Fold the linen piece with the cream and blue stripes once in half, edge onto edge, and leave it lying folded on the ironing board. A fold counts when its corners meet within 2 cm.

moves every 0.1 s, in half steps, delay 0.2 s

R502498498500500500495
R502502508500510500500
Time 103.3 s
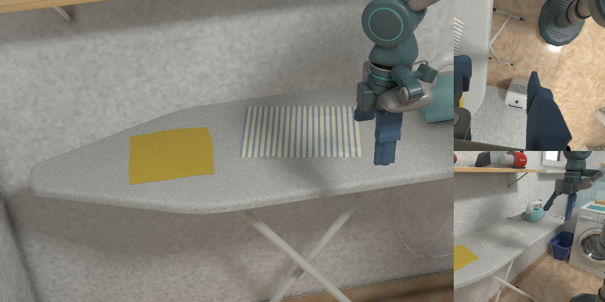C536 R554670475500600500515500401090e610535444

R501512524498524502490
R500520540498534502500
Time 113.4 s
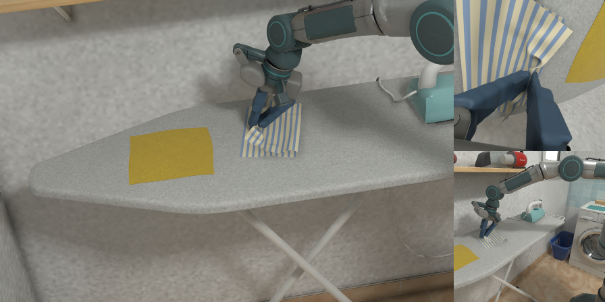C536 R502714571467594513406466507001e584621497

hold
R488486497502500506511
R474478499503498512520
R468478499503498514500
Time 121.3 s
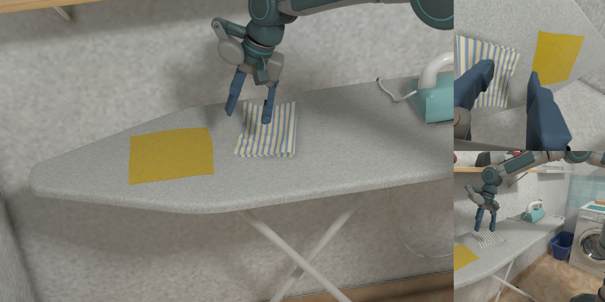C536 R491692553465593504407464510062e580602490

hold
hold
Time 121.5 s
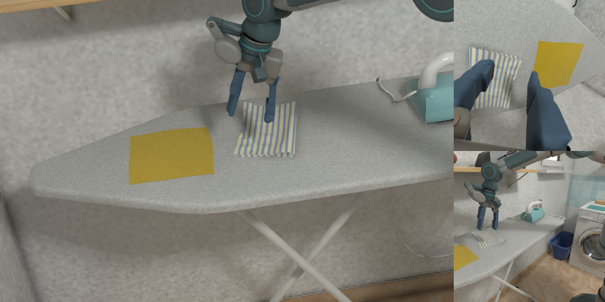C536 R492690549469595503406469510062e579597487

hold
hold
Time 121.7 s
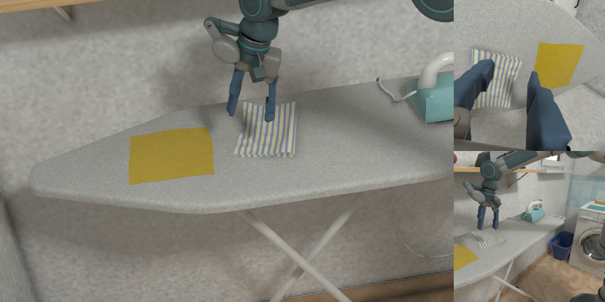C536 R492690548471596503405471510062e579597486

hold
hold
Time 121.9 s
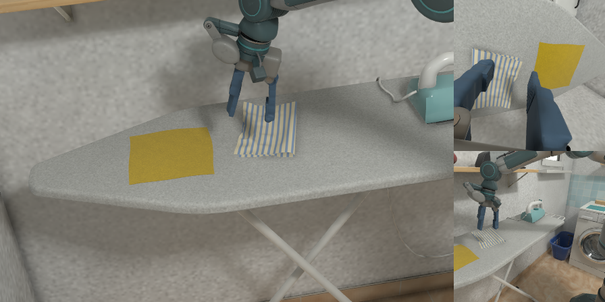C536 R492690548471596503405471510062e579597486

hold
hold
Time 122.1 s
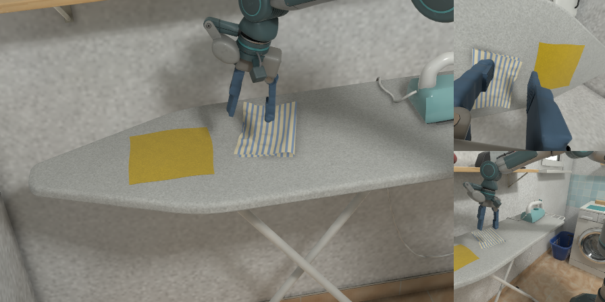C536 R492690548471596503405471510062e579597486

hold
hold
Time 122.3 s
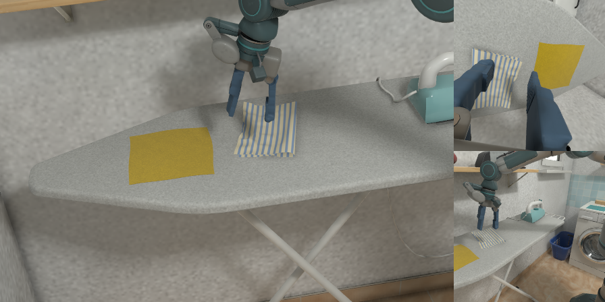C536 R492690548471596503405471510062e579597486

hold
hold
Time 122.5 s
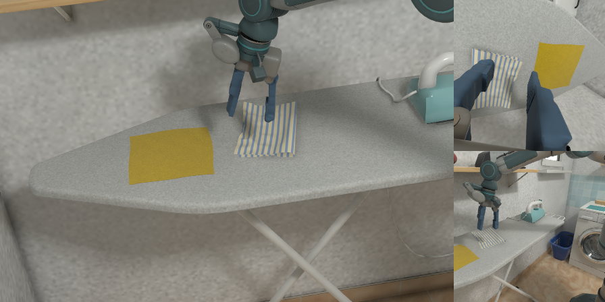C536 R492690548471596503405471510062e579597486

done
